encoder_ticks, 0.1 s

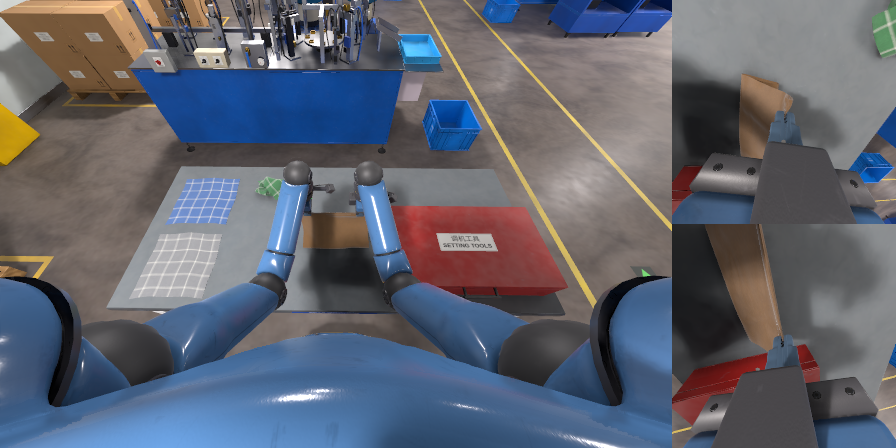R joints -15 23 95 -2 -111 -75, 567 -89 947, 14 0 -99, 99 0 14, 2. L joints -14 23 95 -2 -111 102, 570 104 945, 14 0 -99, 99 -1 14, 2. Torso joints 705. Base. Head 0 58. Camera 99 0 1616, 53 0 -85, 0 -100 0
1872,2312,3130,2024,789,1190,2,1892,2309,3131,2023,790,3212,2,705,0,0,2048,2047,2708

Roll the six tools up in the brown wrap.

1882,2356,3043,2033,804,1185,0,1900,2348,3049,2030,812,3207,0,705,0,0,2048,2048,2708
